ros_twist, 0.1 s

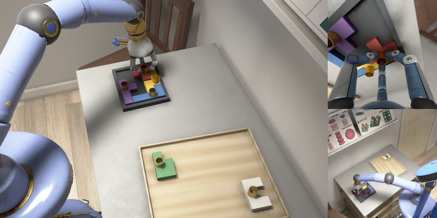R 525 409 51, 11 0 -99, 84 54 9, 19, tips 0 -19 145, 15 7 145, -15 7 144. Base. Camera 393 -410 864, 15 59 -79, 97 -24 1

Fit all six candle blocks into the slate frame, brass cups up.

twist: {linear: {x: -0.001, y: 0.000, z: -0.014}, angular: {x: 0.00, y: 0.00, z: 0.00}}
gripper: {position: 0.004}
thumb: {thumb_x: 0.000, thumb_y: 0.000, thumb_z: 0.000}
index: {index_x: 0.000, index_y: 0.000, index_z: 0.000}
middle: {middle_x: 0.000, middle_y: 0.000, middle_z: 0.000}
cmd_vel: {linear: {x: 0.000, y: 0.000}, angular: {z: 0.00}}
